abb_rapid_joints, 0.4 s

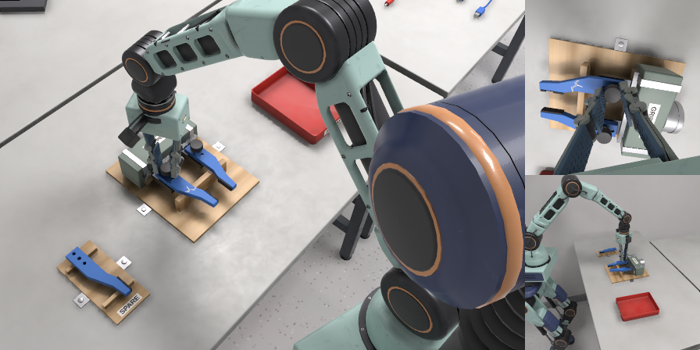R joints -9 39 12 92 -10 50 72, 546 156 940, 1 0 -100, 73 68 0, 24. Torso joints 385. Base. Camera -110 398 1845, 48 -35 -81, -53 -84 5
MoveAbsJ [-8.5,38.8,11.8,92.3,-10.1,49.6,71.5], vmax, fine, tool0;
g_MoveTo 23.8;
Set_torso [384.8];
Set_base [0.0,0.0,0.0];

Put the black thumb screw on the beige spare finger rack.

MoveAbsJ [-0.4,40.4,23.1,92.4,-19.3,50.9,29.5], vmax, fine, tool0;
g_MoveTo 15.1;
